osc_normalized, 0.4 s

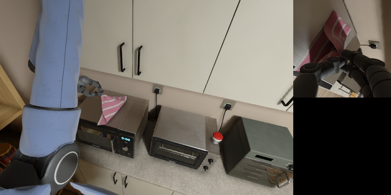R 240 -773 1339, -44 -51 -74, -50 -55 67, 0, tips 0 -3 176, 15 7 179, -15 5 178. Camera -224 -112 1968, 17 -74 -65, -96 -27 7

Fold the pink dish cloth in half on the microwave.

[-0.117, 0.052, -0.130, 0.024, 0.089, 0.037, 1.00, 0.000, 0.000, 0.000, 0.000, 0.000, 0.000, 0.000, 0.000, 0.000]
